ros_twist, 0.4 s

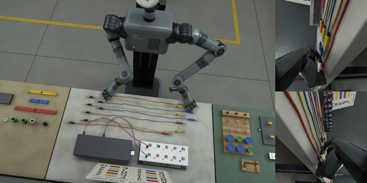R 351 -260 11, 3 -72 -69, 97 -15 19, 13, tips 17 26 108, 26 67 109, 6 44 75, -13 40 67. L 352 389 9, 3 72 -69, -97 -15 -19, 12, tips 17 -26 107, 26 -67 109, 6 -43 74, -13 -41 66. Base. Camera 965 23 1394, -44 -3 -90, -12 99 3

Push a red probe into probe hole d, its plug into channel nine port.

right_twist: {linear: {x: 0.000, y: 0.000, z: -0.009}, angular: {x: 0.00, y: 0.00, z: 0.00}}
right_gripper: {position: 0.012}
right_thumb: {thumb_x: 0.001, thumb_y: 0.004, thumb_z: 0.000}
right_index: {index_x: 0.000, index_y: -0.004, index_z: 0.000}
right_middle: {middle_x: 0.000, middle_y: 0.000, middle_z: 0.000}
right_ring: {ring_x: 0.000, ring_y: 0.000, ring_z: 0.000}
left_twist: {linear: {x: 0.000, y: 0.000, z: -0.010}, angular: {x: 0.00, y: 0.00, z: 0.00}}
left_gripper: {position: 0.012}
left_thumb: {thumb_x: 0.000, thumb_y: -0.003, thumb_z: 0.001}
left_index: {index_x: 0.000, index_y: 0.004, index_z: 0.000}
left_middle: {middle_x: 0.000, middle_y: 0.000, middle_z: 0.000}
left_ring: {ring_x: 0.000, ring_y: 0.000, ring_z: 0.000}
cmd_vel: {linear: {x: 0.000, y: 0.000}, angular: {z: 0.000}}
